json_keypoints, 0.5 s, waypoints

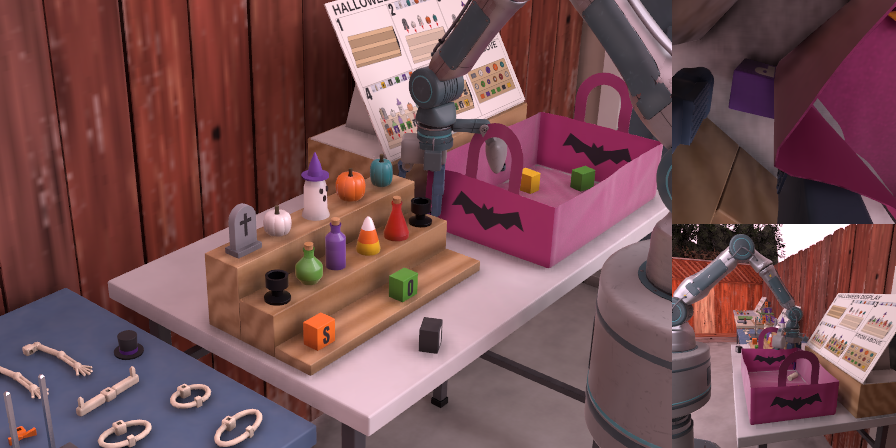R 567 -103 42, 0 1 -100, -87 -49 0, 53. Base. Camera -345 1408 861, 54 -72 -43, -80 -60 -1
{"arm": {"points": [567.5, -103.8, 162.1, 599.0, -85.5, 42.2, 535.5, -120.8, 42.1]}, "base": [0.0, 0.0, 0.000]}

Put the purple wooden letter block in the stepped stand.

{"arm": {"points": [570.4, -101.2, 144.2, 602.8, -83.7, 24.4, 539.0, -118.4, 24.0]}, "base": [-0.1, 0.0, 0.000]}
